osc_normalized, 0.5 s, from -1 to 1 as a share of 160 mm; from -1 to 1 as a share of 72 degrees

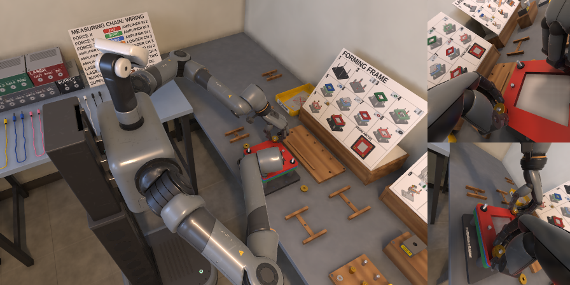R 453 -98 113, -1 -1 -100, 64 77 -1, 19, tips 14 30 123, 25 64 124, 6 67 125, -14 62 121. L 573 31 116, 1 1 -100, -81 59 0, 19, tips 19 -30 123, 25 -65 124, 6 -66 124, -14 -62 121. Base. Camera 37 -649 1014, 25 63 -74, 92 -40 -3

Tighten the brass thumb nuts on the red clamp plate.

[0.010, 0.010, 0.007, -0.003, -0.006, -0.461, 0.97, 0.008, 0.001, 0.000, 0.000, 0.000, 0.000, 0.000, -0.011, -0.003, 0.000, 0.000, 0.000, -0.003, 0.014, -0.001, 0.002, 0.006, -0.449, 0.95, -0.006, -0.022, -0.013, 0.000, 0.025, -0.015, 0.000, 0.013, -0.010, 0.000, 0.000, 0.000, 0.000, 0.000, 0.000]
